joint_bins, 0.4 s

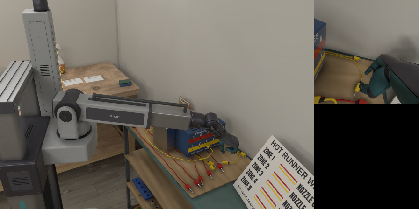R joints 8 83 157 8 -47 -2, 789 -68 930, 1 11 -99, 99 -13 -1, 11, tips 15 26 122, 15 68 123, 7 36 86, -9 31 79, -18 32 70. Torso joints 704. Base. Camera 249 -1257 1884, 13 87 -48, 99 -14 1

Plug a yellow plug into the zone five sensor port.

138 128 146 179 104 44 28 128 128 128 128 128 128 128 128 128 128 128 128 128 128 128 128 128 128 128
